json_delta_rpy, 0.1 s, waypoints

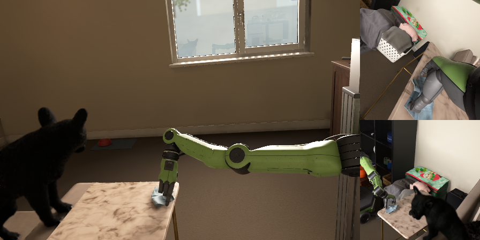R -41 -768 614, 4 -21 -98, 100 5 2, 57, tips 17 -7 122, 15 87 125, 6 44 74, -10 40 66. Camera 953 -524 1221, -94 -16 -29, -14 99 -10

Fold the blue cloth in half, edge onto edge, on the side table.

{"arm": {"position": {"x": -1.4, "y": -1.1, "z": -2.2}, "rotation": {"roll": -1.4, "pitch": -0.2, "yaw": 2.0}, "grip": 0.54, "thumb": {"thumb_x": 0.2, "thumb_y": 5.8, "thumb_z": 1.1}, "index": {"index_x": -0.2, "index_y": 0.2, "index_z": -0.2}, "middle": {"middle_x": 0.0, "middle_y": -0.1, "middle_z": 0.5}, "ring": {"ring_x": -0.7, "ring_y": 0.0, "ring_z": 0.1}}}
